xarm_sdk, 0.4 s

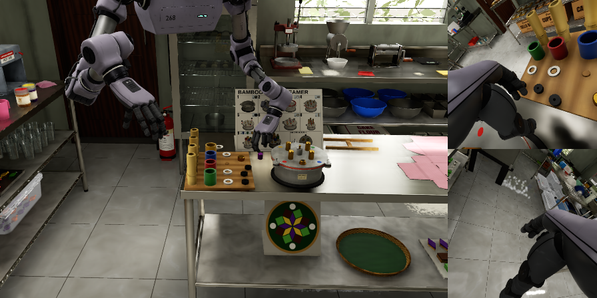R 481 -310 413, 0 0 -100, 82 57 0, 96, tips 15 -12 123, 26 105 124, 5 106 125, -16 106 122, -40 102 103. L 201 260 121, 0 -1 -100, -36 93 0, 43, tips 15 -18 124, 23 -76 125, 5 -76 125, -11 -40 66, -27 -38 59. Base. Camera 1425 -582 806, -79 43 -43, 48 88 0
right.set_servo_cartesian([480.8, -310.2, 413.4, 180.0, -0.1, 124.8])
right.set_gripper_position(850)
right.move_thumb(15.0, -12.0, 123.1)
right.move_index(25.9, 105.5, 124.4)
right.move_middle(5.0, 106.2, 125.3)
right.move_ring(-16.1, 106.2, 121.7)
right.move_little(-39.7, 102.0, 103.2)
left.set_servo_cartesian([201.0, 260.3, 121.3, -179.8, -0.4, -159.2])
left.set_gripper_position(384)
left.move_thumb(14.9, -17.9, 123.7)
left.move_index(23.1, -76.0, 125.2)
left.move_middle(5.0, -76.4, 124.8)
left.move_ring(-11.3, -40.0, 66.2)
left.move_little(-27.1, -37.8, 59.4)
base.move(0.0, 0.0, 0.0)

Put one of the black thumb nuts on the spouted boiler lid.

right.move_thumb(15.0, -11.9, 123.1)
right.move_index(25.9, 105.4, 124.4)
right.move_ring(-16.1, 106.2, 121.8)
left.set_servo_cartesian([186.2, 240.4, 96.4, -179.7, -0.2, -177.0])
left.set_gripper_position(381)
left.move_thumb(14.9, -17.7, 123.7)
left.move_index(23.6, -75.9, 125.1)
left.move_middle(5.0, -76.5, 124.8)
left.move_ring(-11.5, -39.9, 65.6)
left.move_little(-27.2, -38.0, 59.2)
base.move(0.2, 0.0, 0.0)
